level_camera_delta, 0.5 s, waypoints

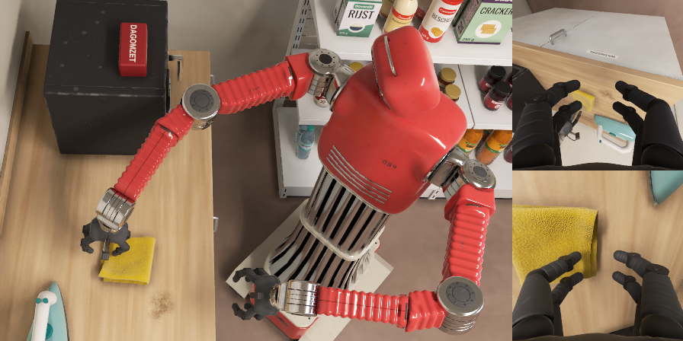R -218 1558 661, -20 98 0, -98 -20 -1, 46, tips 18 -31 146, 18 31 146, -18 31 146, -18 -32 146. L 147 1472 514, -47 82 32, 2 37 -93, 51, tips 18 33 147, 18 -33 146, -18 -33 147, -18 33 147. Camera 2513, 10 86 51, 99 -12 0

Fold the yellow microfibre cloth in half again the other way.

R484434552500500501499t500500500i500500500m500500500r500500500 L500500500500500500501t500501499i500500500m500499500r500500500
